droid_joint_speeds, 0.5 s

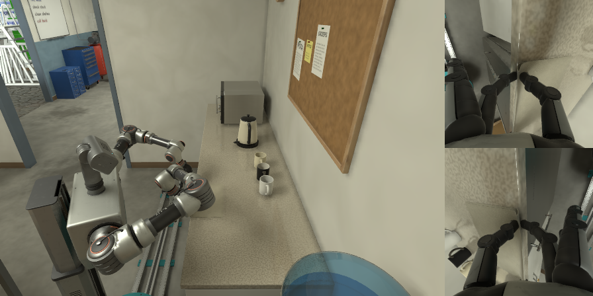R joints 105 -7 -102 98 -100 91 127, 436 73 921, 44 -18 -88, -81 34 -48, 0, tips 0 -8 146, 23 86 142, 0 9 148, -23 82 143. L joints 107 70 -111 116 -99 57 27, 533 305 920, 44 -18 -88, 81 -34 48, 0, tips 0 10 146, 23 -94 136, 0 -8 148, -23 -97 134. Torso joints 622. Base. Camera 200 -967 1877, 33 81 -48, 92 -38 0

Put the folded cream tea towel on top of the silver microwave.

[0.12, 0.18, 0.20, -0.10, 0.23, 0.07, -0.31, 1.00, 0.000, 0.000, 0.000, 0.000, 0.007, -0.006, 0.000, 0.000, 0.000, 0.000, -0.010, 0.003, 0.23, -0.18, 0.06, -0.22, 0.36, 0.31, -0.14, 1.00, 0.000, -0.007, -0.006, 0.000, 0.004, 0.003, 0.000, 0.012, -0.010, 0.000, 0.014, 0.008, -0.003, 0.000, 0.000, 0.000]
